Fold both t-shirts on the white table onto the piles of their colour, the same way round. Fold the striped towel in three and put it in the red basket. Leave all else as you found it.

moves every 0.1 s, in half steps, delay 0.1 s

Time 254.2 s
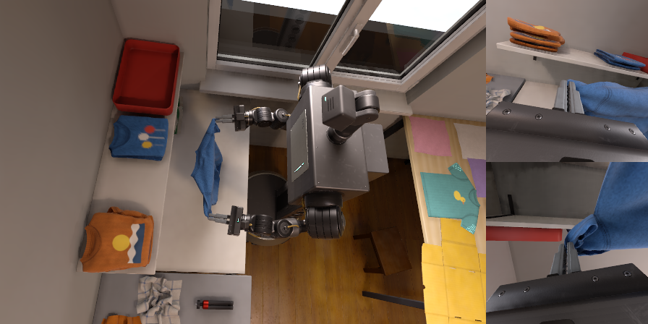C569 R507777401401507491511529405004e637790400 L503777292401507515515500599003e633789289

R500448500e498458500 L500448498e498458500
R500452502e498458500 L500454498e498458500
R502458502e500458498 L500458500e500460500
R502460500e500458498 L500460500e500458500
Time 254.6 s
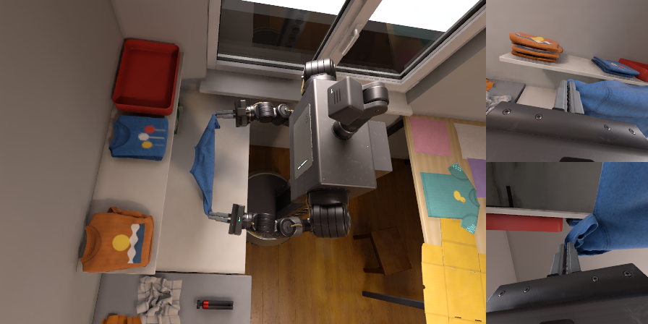C569 R506766401401507491511529405004e636781400 L503766292401507515515500599003e632780289

R500462500e500458498 L500460500e500458500
R500460500e500458498 L500460500e500458500
R500466500e500458498 L500466500e502458500
R500478500e502466498 L500480500e503464503
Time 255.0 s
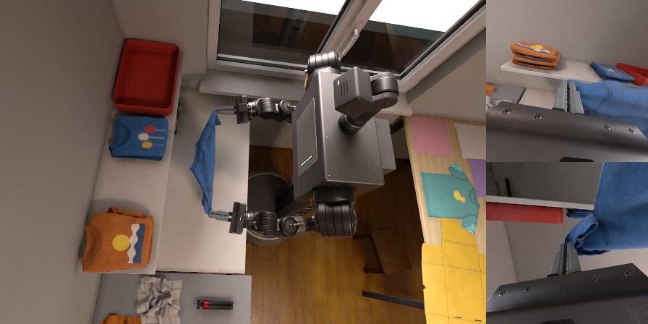C569 R507758401401507491511529405004e636772400 L503758292401507515515500599003e632771289

Re502484498
hold
hold
hold
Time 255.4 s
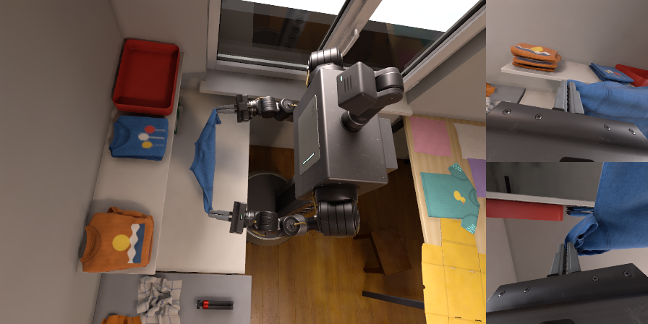C569 R507756401401507491511529405004e637767400 L503756292401507515515500599003e633767289

hold
hold
hold
hold
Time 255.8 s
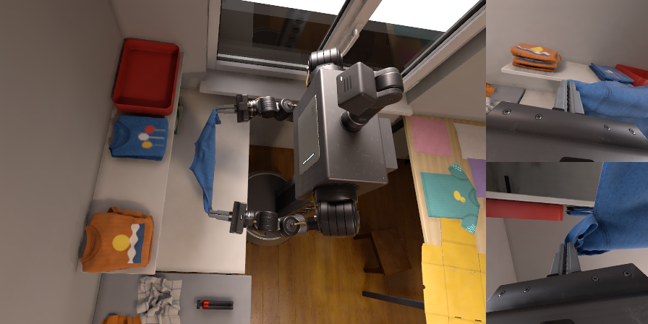C569 R507756401401507491511529405004e637767400 L503756292401507515515500599003e633767289

hold
hold
hold
hold
